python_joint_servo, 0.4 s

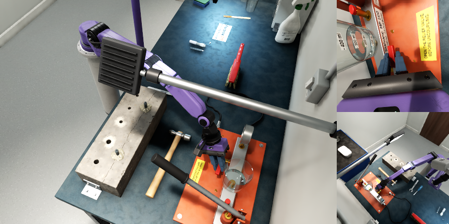R joints -54 -17 83 33 -16 34 -92, 324 720 58, 32 44 -84, -2 -88 -47, 18. Camera 774 696 983, -54 -22 -81, -38 93 0
arm.servo_j([-0.943, -0.299, 1.444, 0.571, -0.287, 0.593, -1.599])
arm.gripper.move(0.018)

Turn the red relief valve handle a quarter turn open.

arm.servo_j([-0.924, -0.312, 1.391, 0.664, -0.265, 0.581, -1.370])
arm.gripper.move(0.010)
